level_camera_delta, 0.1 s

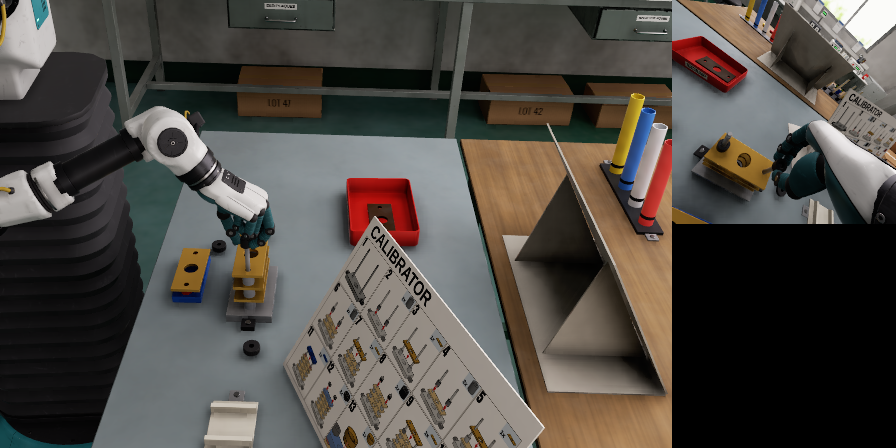R -129 716 949, -1 100 2, 100 1 -2, 11, tips 16 32 124, 25 58 126, 6 59 125, -10 43 56, -22 42 51. Base. Camera 1683, 2 58 81, 100 -3 0

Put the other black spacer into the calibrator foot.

R500502500500500500489t503509498i498491497m500497499r500500500l501500500 B500500500
